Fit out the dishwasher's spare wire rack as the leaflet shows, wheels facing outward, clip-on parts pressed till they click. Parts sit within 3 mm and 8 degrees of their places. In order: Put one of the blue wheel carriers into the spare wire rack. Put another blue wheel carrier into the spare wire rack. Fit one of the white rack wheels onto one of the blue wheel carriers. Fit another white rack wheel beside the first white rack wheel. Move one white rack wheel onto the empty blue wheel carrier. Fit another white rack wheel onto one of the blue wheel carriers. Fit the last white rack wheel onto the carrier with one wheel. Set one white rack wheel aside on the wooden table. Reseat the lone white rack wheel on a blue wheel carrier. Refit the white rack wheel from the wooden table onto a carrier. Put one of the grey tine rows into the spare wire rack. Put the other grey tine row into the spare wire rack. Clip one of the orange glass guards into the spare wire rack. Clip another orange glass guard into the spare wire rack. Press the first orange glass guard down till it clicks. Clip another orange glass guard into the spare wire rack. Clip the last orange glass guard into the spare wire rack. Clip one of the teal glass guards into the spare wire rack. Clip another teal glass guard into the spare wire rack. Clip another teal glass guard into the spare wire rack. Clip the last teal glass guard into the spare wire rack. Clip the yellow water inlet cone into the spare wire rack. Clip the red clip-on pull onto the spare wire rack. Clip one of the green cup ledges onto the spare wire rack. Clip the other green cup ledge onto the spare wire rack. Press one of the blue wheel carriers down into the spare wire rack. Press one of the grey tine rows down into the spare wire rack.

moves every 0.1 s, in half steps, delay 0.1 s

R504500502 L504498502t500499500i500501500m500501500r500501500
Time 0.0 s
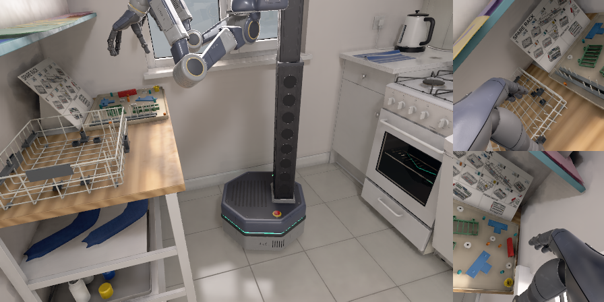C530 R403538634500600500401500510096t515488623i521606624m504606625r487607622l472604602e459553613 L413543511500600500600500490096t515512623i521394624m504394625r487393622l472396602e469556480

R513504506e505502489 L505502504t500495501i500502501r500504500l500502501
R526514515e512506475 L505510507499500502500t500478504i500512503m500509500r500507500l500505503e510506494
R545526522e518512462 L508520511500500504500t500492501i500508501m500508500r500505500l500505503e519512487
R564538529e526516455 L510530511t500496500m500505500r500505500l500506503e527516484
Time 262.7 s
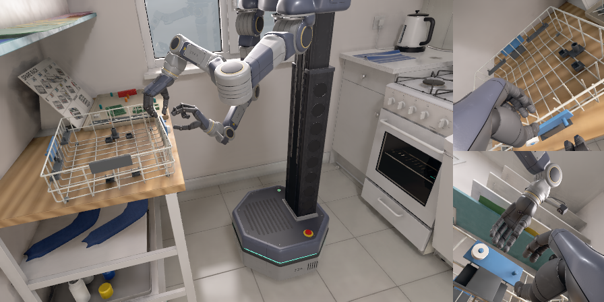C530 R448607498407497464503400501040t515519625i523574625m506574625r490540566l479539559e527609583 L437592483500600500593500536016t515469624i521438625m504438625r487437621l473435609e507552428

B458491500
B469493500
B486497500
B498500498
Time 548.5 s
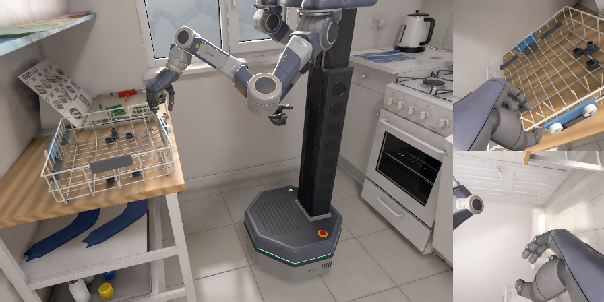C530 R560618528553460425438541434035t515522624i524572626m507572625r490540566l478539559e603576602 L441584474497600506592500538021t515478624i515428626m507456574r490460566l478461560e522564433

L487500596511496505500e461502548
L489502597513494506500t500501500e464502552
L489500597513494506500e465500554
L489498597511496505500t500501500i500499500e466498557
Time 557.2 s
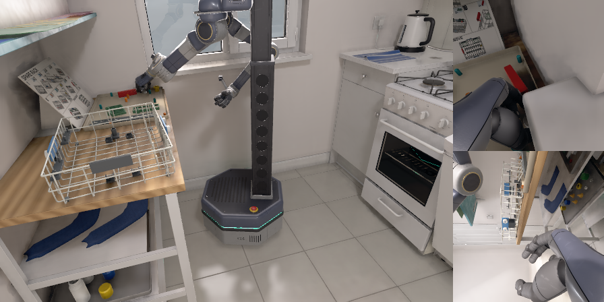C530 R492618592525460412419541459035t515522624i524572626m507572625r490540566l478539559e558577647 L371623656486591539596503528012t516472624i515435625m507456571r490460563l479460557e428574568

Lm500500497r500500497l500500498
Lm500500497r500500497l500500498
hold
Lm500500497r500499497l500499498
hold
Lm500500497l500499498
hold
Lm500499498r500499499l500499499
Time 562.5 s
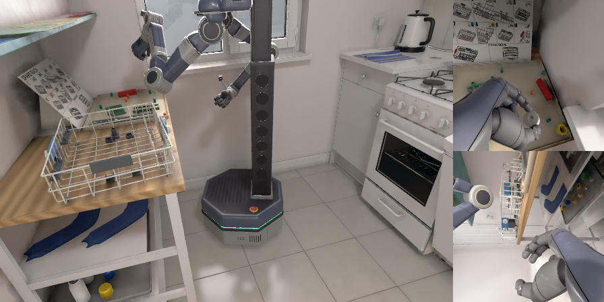C530 R492618592525460412419541459035t515522624i524572626m507572625r490540566l478539559e558577647 L393567620502570571592472526013t516472624i515434625m507456566r490458558l479459553e427579538

L515478478525498485500
L514476476525498485500
L514478476525500485500
L514478476527500486500
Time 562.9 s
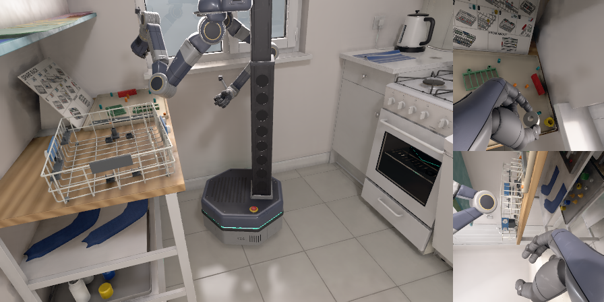C530 R492618592525460412419541459035t515522624i524572626m507572625r490540566l478539559e558577647 L395562616507556583588458521012t516472624i515434625m507456566r490458558l479459553e431583534

L512480475527498486500
L512482475527498486500
L512482475527498486500
L512482475527498486500
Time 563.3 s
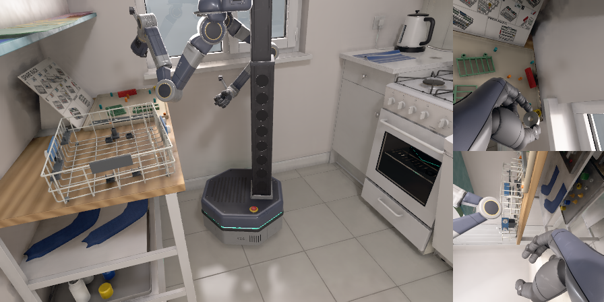C530 R492618592525460412419541459035t515522624i524572626m507572625r490540566l478539559e558577647 L398557611511537592583445512012t516472624i515434625m507456566r490458558l479459553e437589532

L509482476527500484500
L509484476529500485500
L510486474529498485500
L510486474527498484500
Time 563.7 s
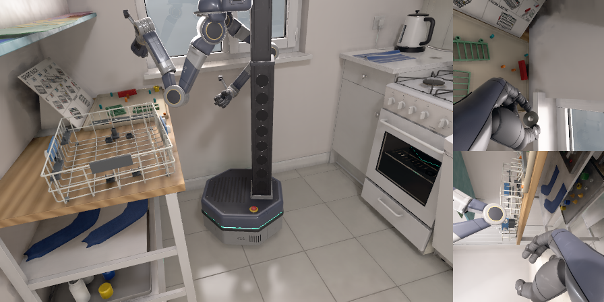C530 R492618592525460412419541459035t515522624i524572626m507572625r490540566l478539559e558577647 L400552605513515598576435500012t516472624i515434625m507456566r490458558l479459553e444594531

L508486475527498486500
L507486477527498486500
L507488477527500484500
L507490477529500485500
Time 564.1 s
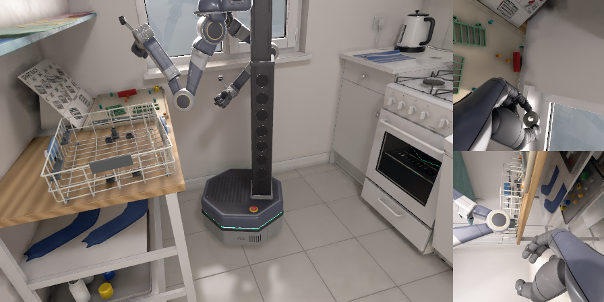C530 R492618592525460412419541459035t515522624i524572626m507572625r490540566l478539559e558577647 L401549600512493599568428487012t516472624i515434625m507456566r490458558l479459553e452599532

L505492476528498487500
L505494476527498486500
L502494477527500486500
L500494478525500485500
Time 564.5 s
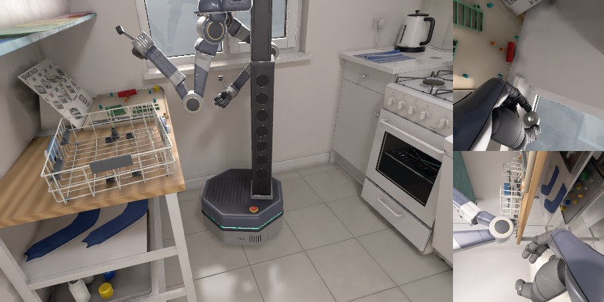C530 R492618592525460412419541459035t515522624i524572626m507572625r490540566l478539559e558577647 L402546594509471595560425472012t516472624i515434625m507456566r490458558l479459553e460603534

L500494478525498485500
L500496478526498488500
L501496479526498488500
L501496480524498487500
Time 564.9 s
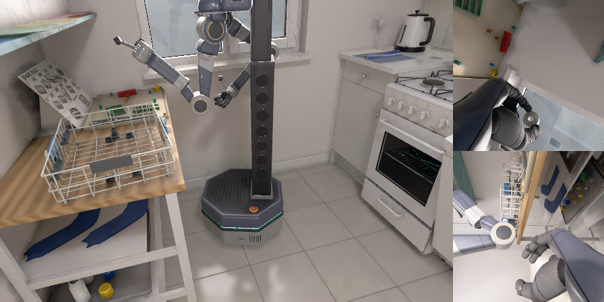C530 R492618592525460412419541459035t515522624i524572626m507572625r490540566l478539559e558577647 L401545589504453588553426458012t516472624i515434625m507456566r490458558l479459553e467605536

L500496482521500488500
L500496482521500488500
L500496482521498488500
L501498485520498490500
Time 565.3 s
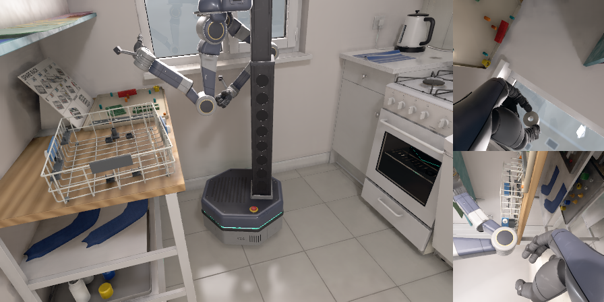C530 R492618592525460412419541459035t515522624i524572626m507572625r490540566l478539559e558577647 L401543585498439579547430446012t516472624i515434625m507456566r490458558l479459553e473607538

L501498485520500492500
L502498483518500491500
L501498485518498491500
L500498487515498492500
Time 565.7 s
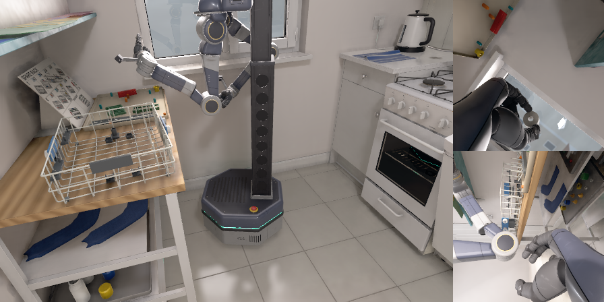C530 R492618592525460412419541459035t515522624i524572626m507572625r490540566l478539559e558577647 L400542581493428569542435437012t516472624i515434625m507456566r490458558l479459553e477607540

L500498487515500492500
L499498488514500494500
L500498491511500496500
hold
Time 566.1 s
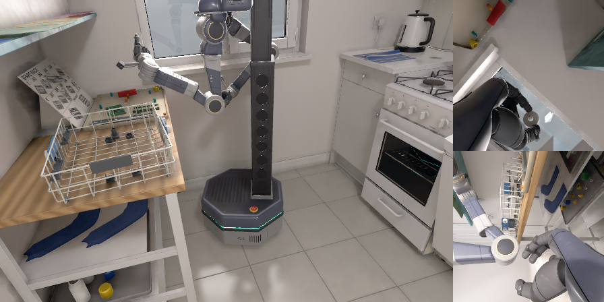C530 R492618592525460412419541459035t515522624i524572626m507572625r490540566l478539559e558577647 L400542578488422561539440430012t516472624i515434625m507456566r490458558l479459553e481608542

L502500501501500498500
L502500501
hold
Rt500499500i499502500
Rt500492502i499510502m500505501r500499505l501499502
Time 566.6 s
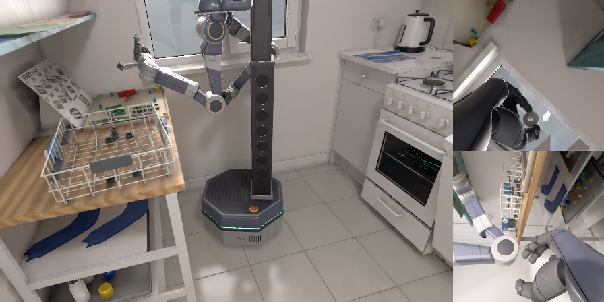C530 R492618592525460412419541459035t515522624i524572626m507572625r490540566l478539559e558577647 L400542577487421560538440430012t516472624i515434625m507456566r490458558l479459553e482608542

Rt500480502i499522502m499517502r499502526l501497515
Rt500472499i498525499m498527501r497529551l499510539
Rt500475497i498522496m498527499r497555549l494543546
Rm498518498r498562526l492565526
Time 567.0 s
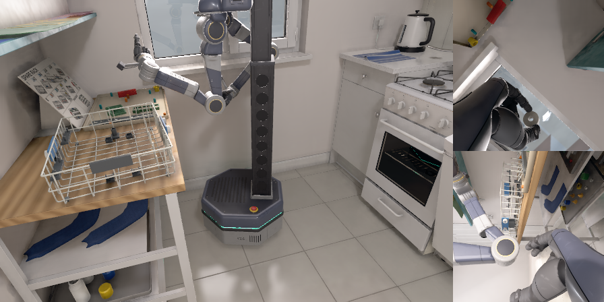C530 R492618592525460412419541459081t515499625i522596627m505594627r488553609l479541590e558577647 L400542577487421560538440430012t516472624i515434625m507456566r490458558l479459553e482608542

Rr500534505l492553502
Rr501517498l498526493
Rr500507499l500508496
hold
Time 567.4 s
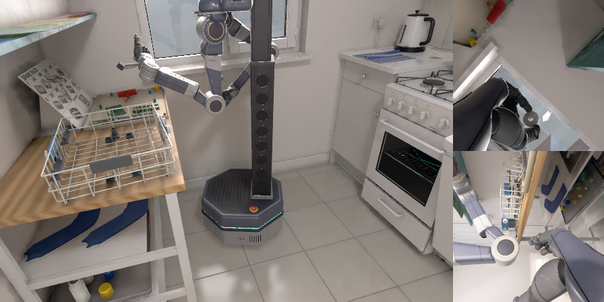C530 R492618592525460412419541459096t515488623i521606624m504606625r488603622l471603603e558577647 L400542577487421560538440430012t516472624i515434625m507456566r490458558l479459553e482608542

hold
hold
R489482504498500504500t500501500i500499500m500499500r500499499
R478464509497500507500t500504501i500496501m500496500r500497499l501497502
R464444516492500512500r500497500
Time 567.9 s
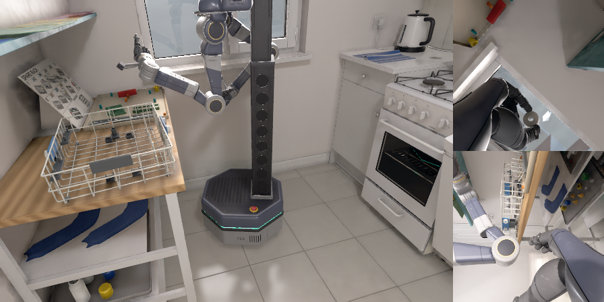C530 R491616593525460412418540459096t515488623i521606624m504606625r487606622l471604602e558577647 L400542577487421560538440430012t516472624i515434625m507456566r490458558l479459553e482608542

R451430519490502515500t500505501i500495501m500496500r500496500l501498501
R448422520490502517500t500506501m500499500r500496500l500498501
R449420522490502517500t500511502i500494501m500499500r500495500l500496502
R451418523488500516500t500501500i500499500m500499500
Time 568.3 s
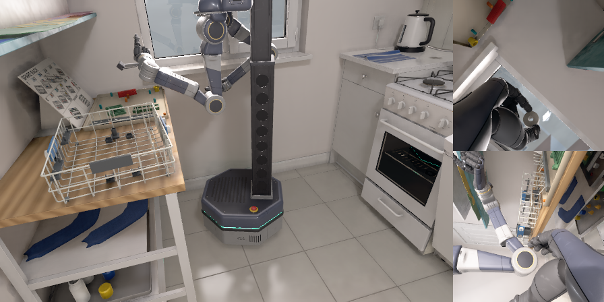C530 R482602596529458414414529457091t515494624i521600625m504602625r487601621l473600605e556579647 L400542577487421560538440430012t516472624i515434625m507456566r490458558l479459553e482608542

R449418522488500516500t500505501i500498501m500497501r500495500l500497501
R449420522490502517500t500499499i500498499m500496500
R452420521490502517500t500502499m500495500r500495500l500498501
R451418523489502514500t500501499i500498499m500496499r500496500
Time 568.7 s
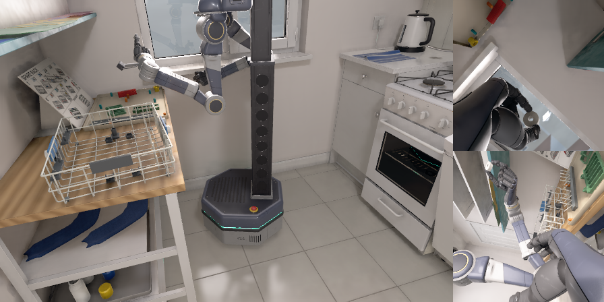C530 R471584601534455417411514456083t515500625i521596626m504599626r487595621l473593608e551585647 L400542577487421560538440430012t516472624i515434625m507456566r490458558l479459553e482608542

R449420522489500514500t500504500i500495500m500495500r500495500l499499501
R444430515490500517500t500505500i500494500m500495500
R437440505490502517500t500505500i500494500m500495500r500495500l500496501
R427458496488502516500t500504500i500496500m500495500r500497500
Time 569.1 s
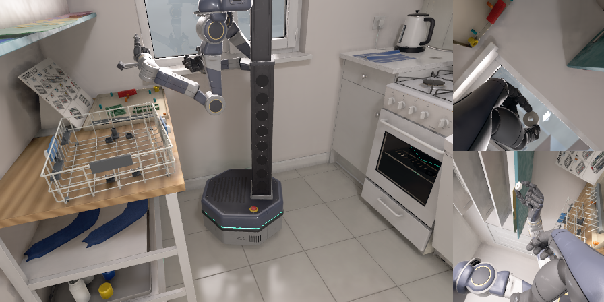C530 R459567606540454421410500455073t515503624i521591625m504593625r487590621l472591609e539595647 L400542577487421560538440430012t516472624i515434625m507456566r490458558l479459553e482608542

R415474488487502518500t500505500i500495500m500495500r500495500l500496500
R408480483487502518500m500495500r500497500
R407482482490502517500t500504500i500495500m500495500r500496500l500496500
R406482484490502517500t500504500m500495500r500497500l500498500
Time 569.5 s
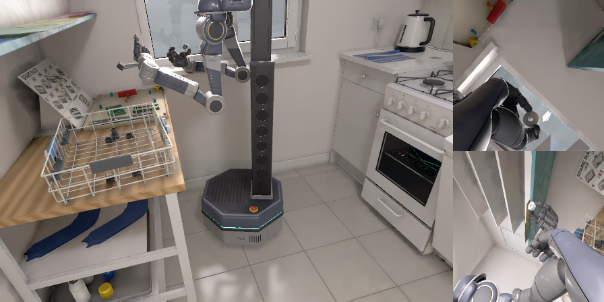C530 R441560604546452425411483457062t515509624i521585625m504587625r487585621l472586609e517605648 L399542577487421560538440430012t516472624i515434625m507456566r490458558l479459553e482608542

R406484484490504517500t500504500m500499500r500496500l500496500
R406484484490504517500t501510500i500495500m500498500r500497500
R406482484490502517500t500504500i500495500m500495500r500495500l500496500
R407480482489502519500t500503500m500495500
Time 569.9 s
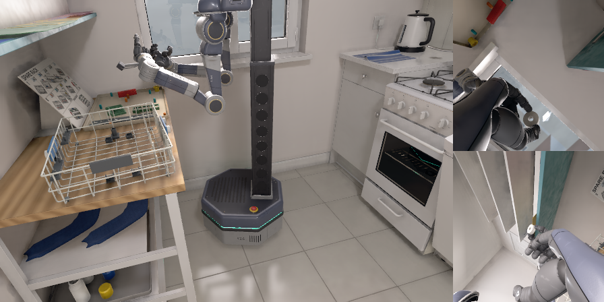C530 R420556601551453428414468460052t515514624i521581625m504583625r488581621l472582609e492608648 L400542577487421560538440430012t516472624i515434625m507456566r490458558l479459553e482608542

R410478479490502517500i500498500m500495500l500498500
R420476468493502510500t500504500i500498500m500501500
R432476456496502505500t500510499i500495500m500499500
R448480455t500499500i500500501m500499500
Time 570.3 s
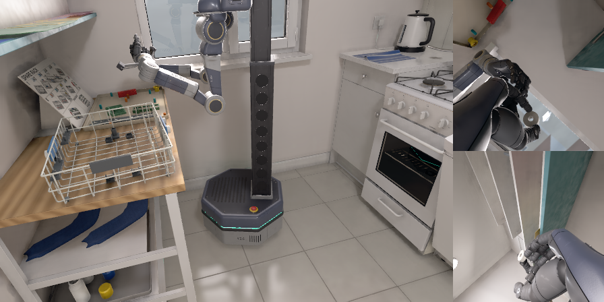C530 R400552596557454432419455463044t515518624i521576625m504578625r488577621l472579609e468602646 L399542577487421560538440430012t516472624i515434625m507456566r490458558l479459553e482608542

R465486463i500501500
R483492481
R495496496t500498500
R502500501i500501500
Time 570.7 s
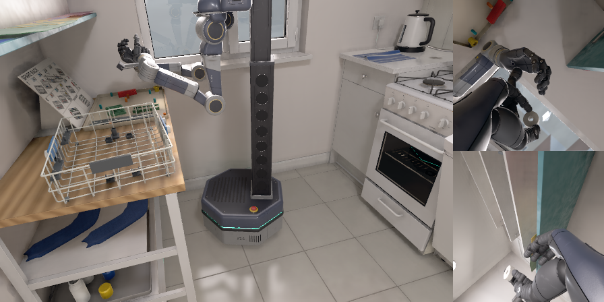C530 R391548588557454432419454464043t515518624i521576625m504577625r488577621l472579609e459597642 L399542577487421560538440430012t516472624i515434625m507456566r490458558l479459553e482608542

hold
R504498500t500502500i500498500m500498500r500498500l500498500
R510494494499502502500t500505500m500499500
R517490488498502504500t500502500m500498500
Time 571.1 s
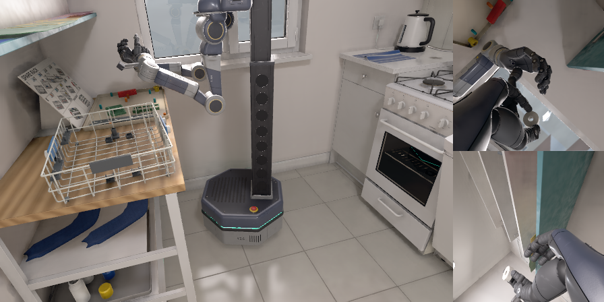C530 R391548588556454431419454464043t515518624i521576625m504576625r488577621l472579609e459597642 L400542577487421560538440430012t516472624i515434625m507456566r490458558l479459553e482608542

R521488484t500506499i500497500
R523486480t500499500i500501500
R521486479i500501500
R518486482
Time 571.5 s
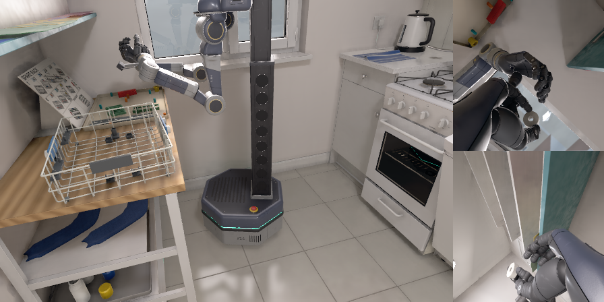C530 R395546584556454431419453465036t515522624i521573625m504575625r488575621l472577609e461598641 L400542577487421560538440430012t516472624i515434625m507456566r490458558l479459553e482608542

R516486485
R515488487t500499500
R511492490
R510494494
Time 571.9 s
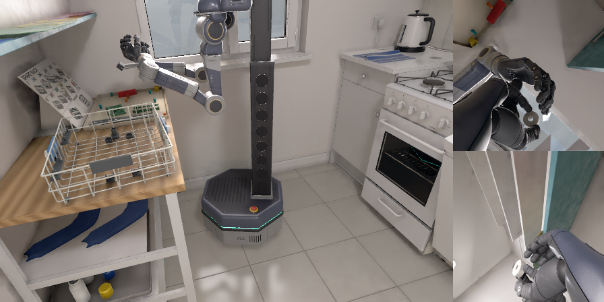C530 R398543580556454431419453465039t515520624i521574625m504574625r488575621l472577609e463599641 L400542577487421560538440430012t516472624i515434625m507456566r490458558l479459553e482608542

R507496495
R506496496
hold
hold
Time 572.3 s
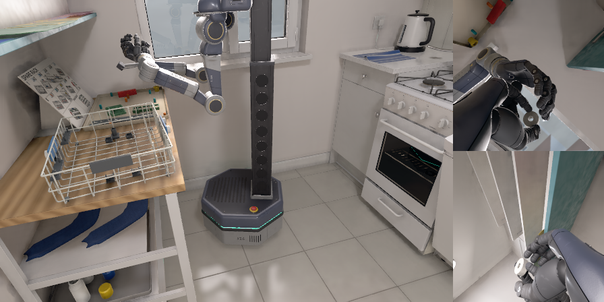C530 R399543579556454431419453465040t515519624i521574625m504574625r488575621l472577609e464600640 L400542577487421560538440430012t516472624i515434625m507456566r490458558l479459553e482608542

hold
R501498503
Rt500503500i500496500m500496500r500496500l500496500
Rt500504500i500498500m500499500
Rt500503500i500497500m500498500
Rt500503500
Rt500507499i500496500m500498500r500495500l500495500
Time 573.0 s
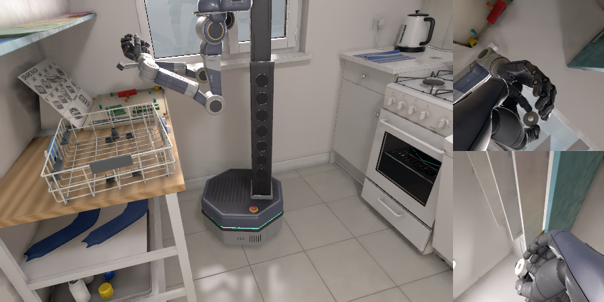C530 R399542579556454431419453465034t515523624i521571625m504572625r488571621l472573609e464600640 L400542577487421560538440430012t516472624i515434625m507456566r490458558l479459553e482608542

Rt500504500i500495500m500495500l500494500
Rt500504500i500495500r500495500
Ri500498500m500495500
Rt500501500m500501500r500496500l500497500
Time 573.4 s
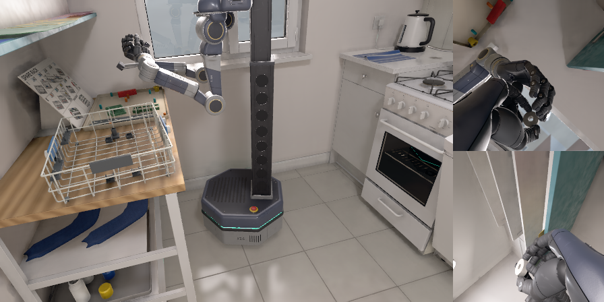C530 R399542579556454431419453465025t515527624i521568626m504567625r488566621l472568609e464600640 L400542577487421560538440430012t516472624i515434625m507456566r490458558l479459553e482608542

Rt500504499i500497499m500501500
Rt501509497i500494498m500500499
Rt501510497m500498499
Ri499493499m500497500r500499500l500499500
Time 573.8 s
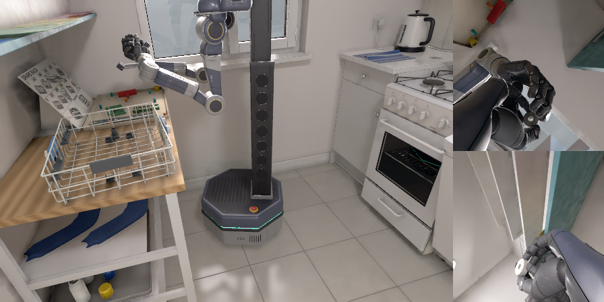C530 R399542579556454431419453465023t515529624i521567625m504567625r488563621l472565609e464600640 L400542577487421560538440430012t516472624i515434625m507456566r490458558l479459553e482608542

Rm500498500
Ri499492498
Ri500491498m500499500r500499500l501499500
hold
